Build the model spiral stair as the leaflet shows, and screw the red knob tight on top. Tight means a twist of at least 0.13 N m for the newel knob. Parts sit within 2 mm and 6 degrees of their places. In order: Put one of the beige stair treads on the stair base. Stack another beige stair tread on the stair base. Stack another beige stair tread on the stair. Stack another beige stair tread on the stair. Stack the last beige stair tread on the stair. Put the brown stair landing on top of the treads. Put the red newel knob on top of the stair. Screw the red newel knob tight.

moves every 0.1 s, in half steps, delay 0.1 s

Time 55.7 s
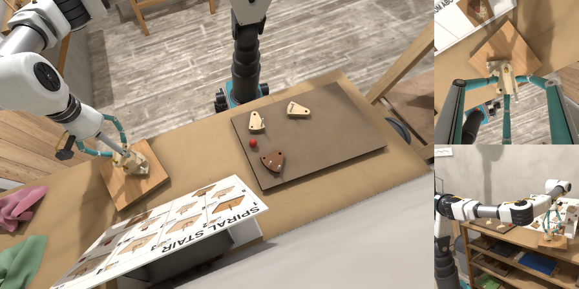C564 R415627307498600502419497559042t500473699i524514699m477514699e390568390

R502552504500504500500t501513497m516493495
R502546504t501513497i481486494m516492495
R504534503
hold
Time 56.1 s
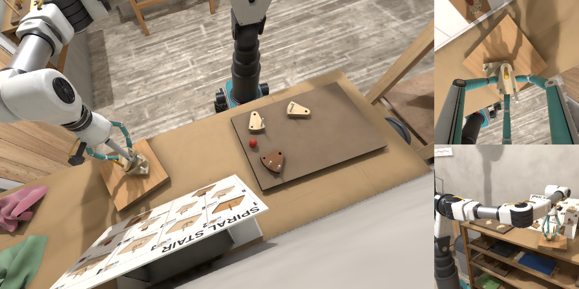C564 R415635307498600502420497560042t500473699i525514699m478514699e390571391

hold
hold
Rt501510498i486490496m511494497
Rt500503499i495497499m504498499
Rt500499500i501500500m499500500
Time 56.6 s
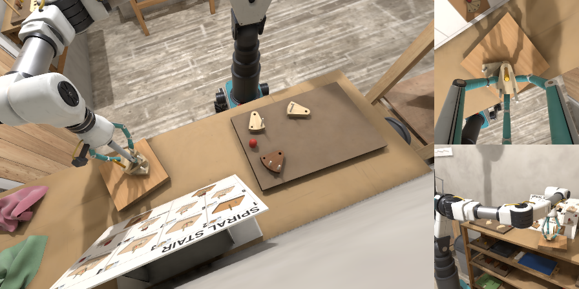C564 R415637307498600502421497561042t500473699i525514699m478514699e390571391

Rt500499500i501500500m499501500
Rt500498500i501501500m499501500
Rt500498500i502501500m498501500
Rt500496500i503502500m497502500
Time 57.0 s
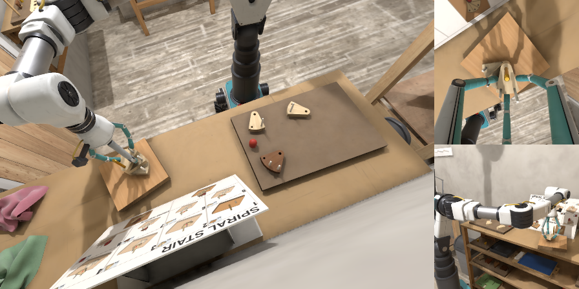C564 R415637307498600502421497561046t500471699i527515699m476515699e390571391

Rm497502500
Rt500497500m496502500
hold
hold
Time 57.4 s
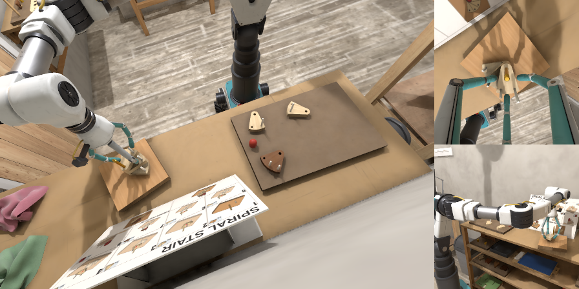C564 R415637307498600502421497561054t500467699i530517699m472517699e390571391

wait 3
Rt500504500i496498500m504497500
hold
Ri496498500
Rt500503500i496498500m503498500
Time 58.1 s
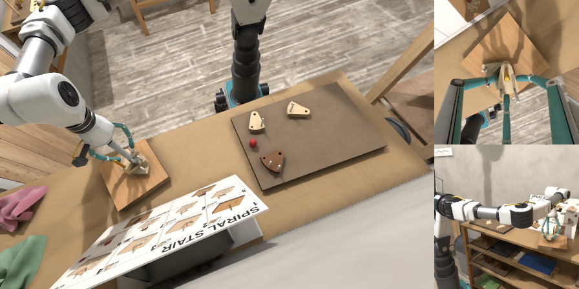C564 R415637307498600502421497561048t500470699i527516699m474515699e390571391

Rt500506499i491494498m509495498
Rt500518495i476486492m524486492
Rt500529490i462478484m537479484
Ri464479485m534481486
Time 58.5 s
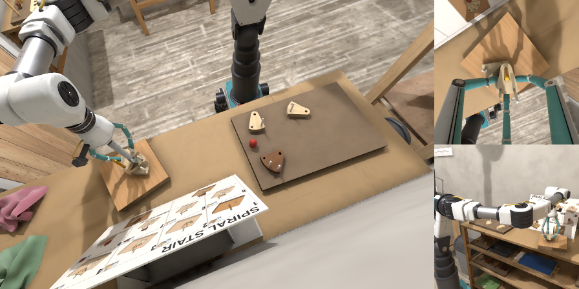C564 R415637307498600502421497561041t500473698i524514699m478513699e390571391

R503496501504500503500t500524492i467480486m531482487
R502490499509502504500t500521494i470481488m528483489
R504490498510502506500t500520494i471482489m527484489
R504494500t500519495i472482490m526485490
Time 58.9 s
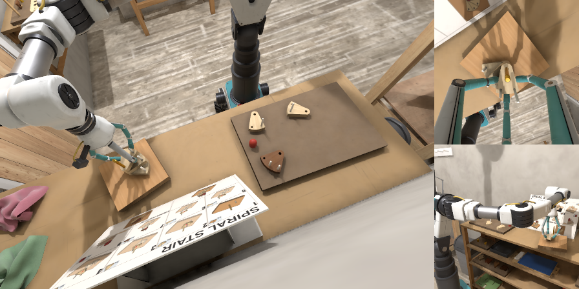C564 R415636307497600505421494561041t500474698i524515699m478513699e391571390

R503500501504500503500
Ri473482489
Rt500518495i473482490m525486491
hold
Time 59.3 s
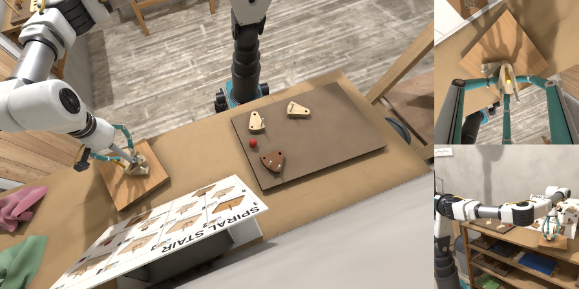C564 R415637307496600508421492561041t500474698i524515699m478513699e392571387

Rt500509498i486491496m513493496
Rt500501500i500500501m501500500
Rt500499500i501500500m499500500
Rt500498500i501501500m499500500
Rt500498500i501500500m499500500
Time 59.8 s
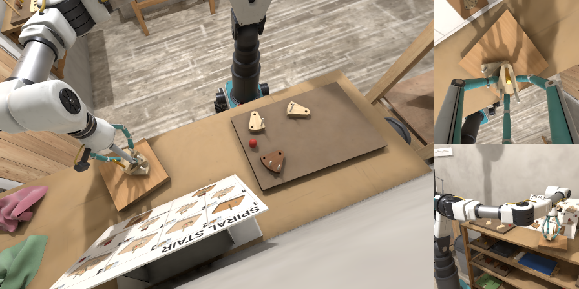C564 R415637307495600508421492561045t500472698i526516700m476514699e392571387

R502496504t500498500i502501500m498501500
Rt500498500
Rm497502500
Rt500498501i502500500m497502500
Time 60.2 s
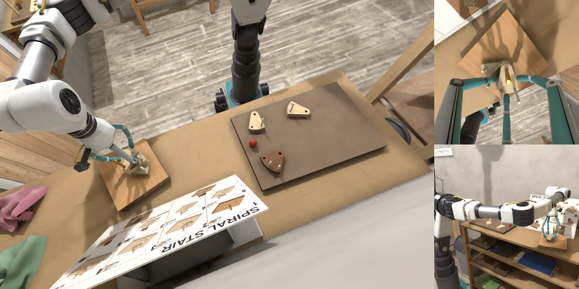C564 R415637307495600508421492561050t500469698i528517700m474515699e392571387

Rt500497501m497502500
hold
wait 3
Rt500504500i495498500m504498500
hold
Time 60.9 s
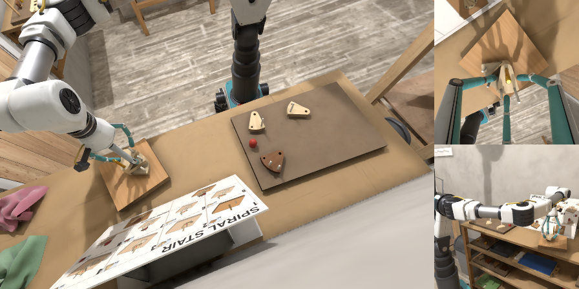C564 R415637307495600508421492561055t500467699i529517700m471517699e392571387

Rt500504500i495497500m504498500
Rt500499500i499499499m500499500
Rt500507499i489493497m510494498
Rt500519495i475485491m524486492
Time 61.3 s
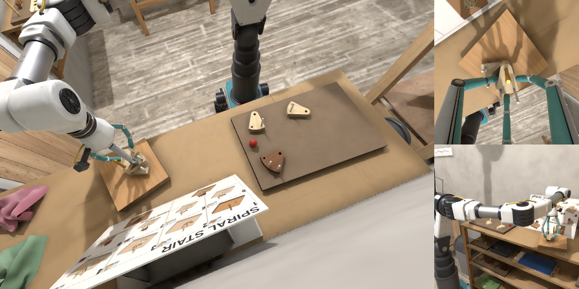C564 R415637307495600508421492561047t500470699i526515699m475515699e392571387

Rt500530490i462478484m536479484
Rt500528490m534480485
R503494501504500503500t500523493i468480487m530483488
R504490498509502504500t500521494i470481488m528484489
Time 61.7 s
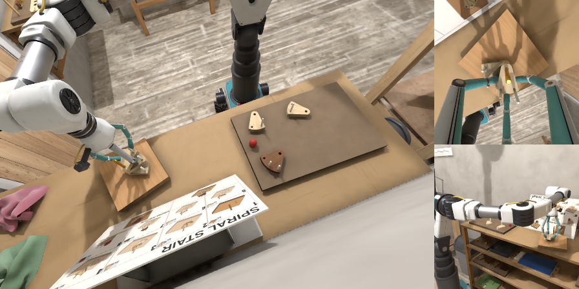C564 R415637307495600508421492561040t500474698i523515699m478513698e392571387

R504490498512502505500t500520494i472481489m526485490
R504496500509502504500t500519494i472482489
R503500501506502503500t500518495i473482490m525485491
Ri472482489m525486491
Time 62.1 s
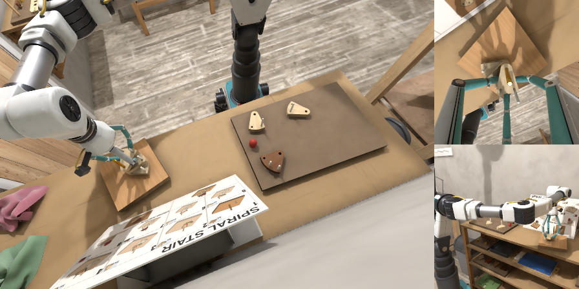C564 R415636307493599513422486561041t500474698i524515699m478513698e395571384

hold
hold
R502498504t500510498i485491496m513492496
Rt500500501i500500501m500499500
Rt500499500i501500500m499500500
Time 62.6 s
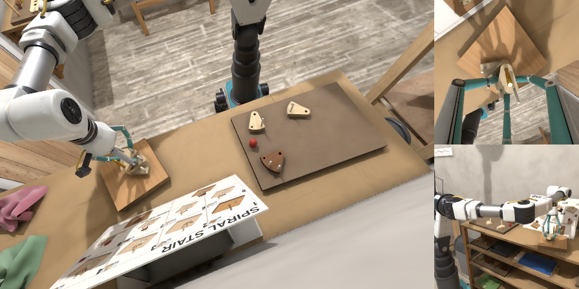C564 R415636307493599514422485561041t500473698i524515699m478514698e395571383

Rt500499500i501501500m499501500
Rt500498499i501501499m499501499
Rt500498500i502501500m498501500
Rt500497500m498501500
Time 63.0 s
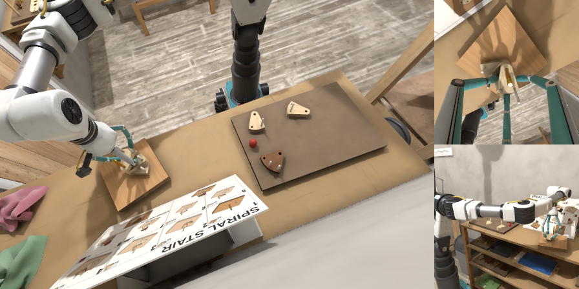C564 R415636307493599515422485561046t500471698i527516699m476515699e395571383

Rt500498500i502501500m497502500
Rt500498501m497501501
Rt500498501m497501501
Rt500498501i501500500
hold
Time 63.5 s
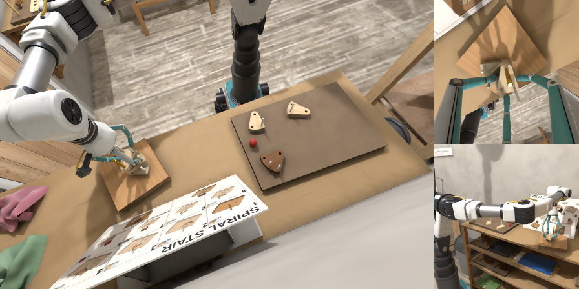C564 R415636307493599515422485561054t500467699i529517699m472517699e395571383

Rm499500500
hold
hold
R504480503
R504460503
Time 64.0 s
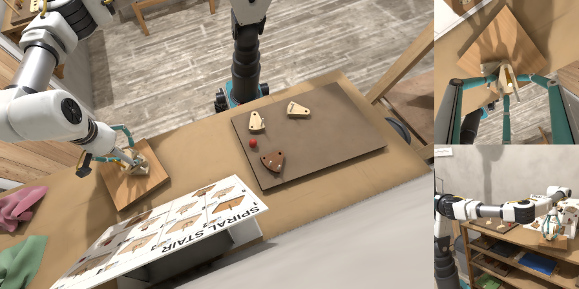C564 R415636307493599515422485561055t500466699i529517699m471517700e395571383

R503426501
R505398504500498500500
R518382508499490498500
R541384516498478496500t500497500i503501500m497502500e510462490
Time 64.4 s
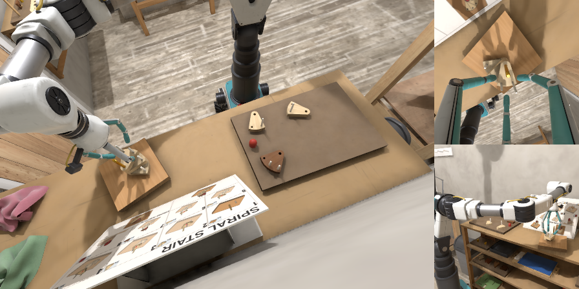C564 R416627307493599514422485561055t500466699i529517699m470517700e396568382

R583418527497470495500t500494500i505503500m495503500e509474491
R620458539499464494500i504502500e506488494
R645490548499462494500
R656504551499462494500
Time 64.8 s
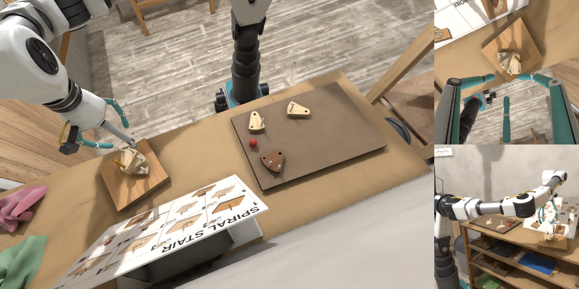C564 R427612310493599512414488549065t500461699i533519699m466519700e397563381

R659510552499462494500
R659514552500462491500
R659518552500460491500
R657520553498460492500e539502458
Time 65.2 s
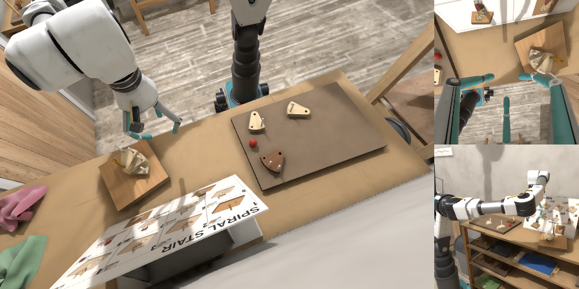C564 R452614318494599509405491529066t500460699i534519699m466520700e401564377

R659522552499462494500
R659522552499462494500
R659524552499462494500
R656524551496462493500
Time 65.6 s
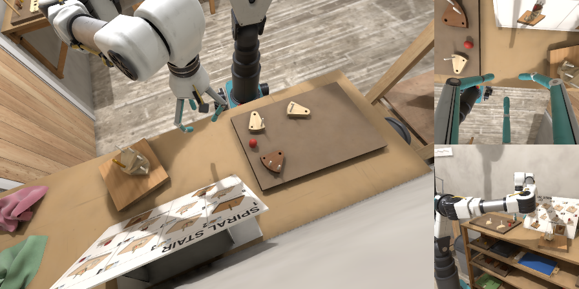C564 R478618327495600507400495507066t500460699i534519699m466520700e409564368

R657522553496462493500e584502440
R657522553497460495500
R659522552497460495500
R656524551497460495500
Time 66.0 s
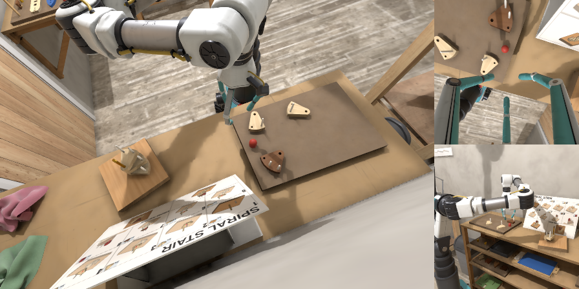C564 R504622334497600504401497484066t500460699i534519699m466520700e424564358

R656524551497462495500
R656524551497462495500
R653522551495462496500e623504462
R641520546495466496500
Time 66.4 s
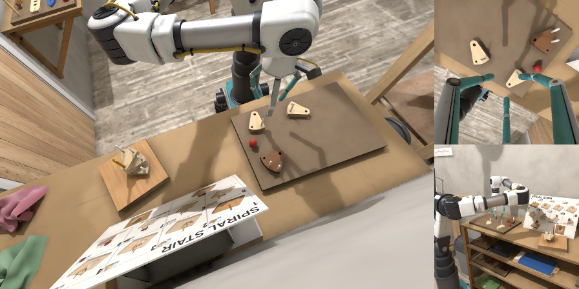C564 R530626342498600502407499463066t500460699i534519699m466520700e444565348

R612516539495472496500
R579510527498480496500
R544504517
hold
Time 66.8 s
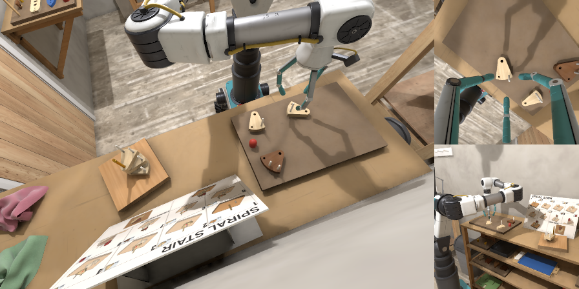C564 R550629349499600500415499447066t500460699i534519699m466520700e463565344

hold
hold
hold
hold
hold
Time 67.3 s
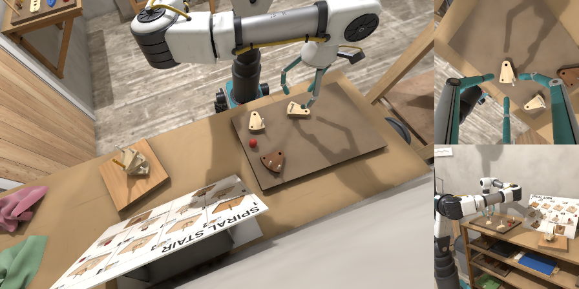C564 R553630350500600500416500445066t500460699i534519699m466520700e464566344

hold
hold
R501500502
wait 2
R503508501
R503522501
R502546499
R502564499
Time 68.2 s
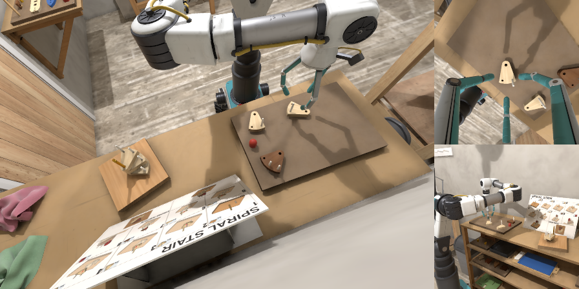C564 R553631349500600500416500446066t500460699i534519699m466520700e464566344

R502570499498500501500
R502566499
R503552501
R501536502
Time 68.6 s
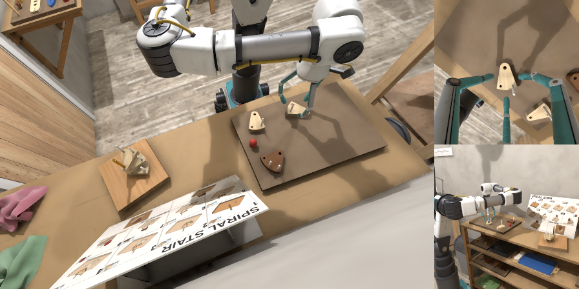C564 R553642349500600500416500445066t500460699i534519699m466520700e464572344

R501520502
R501508502
hold
Rt500502500i498499500m503499500
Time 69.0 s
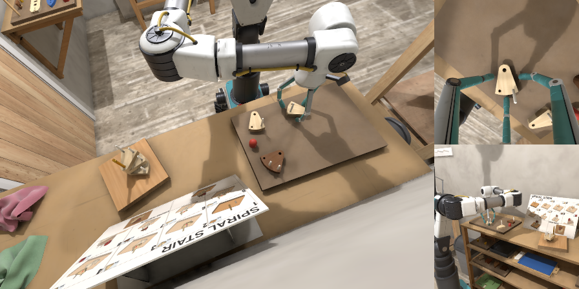C564 R553647349500600500416500445066t500460699i534519699m466520700e464575344

Rt500508500i493496500m507496500
Rt500512500i490494500m510494500
Rt500503499i496498499m505497499
Rt500514497i482490495m518489495
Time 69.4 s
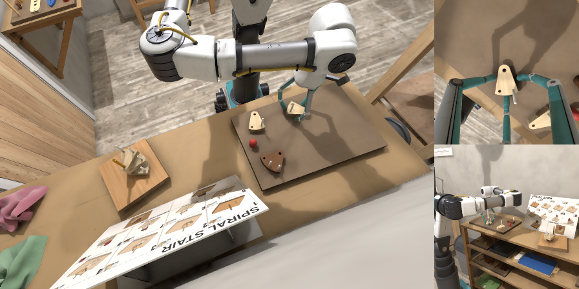C564 R553647349500600500416500445051t500468699i528516699m472516700e464575344

Rt500526492i468481488m533481487
Rt500535489i459476482m541477482
Rt500532489
R502494504t500530490i463477484m537479484
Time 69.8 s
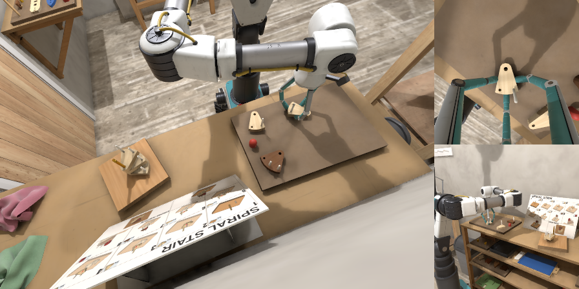C564 R553647349500600500416500445041t500473698i523514698m478513698e464575344

R502482504t500527491i466478485m535480485
R502462504t500526492i467478486m533481486
R501428502t500525492i468479487m532482487
R499402503
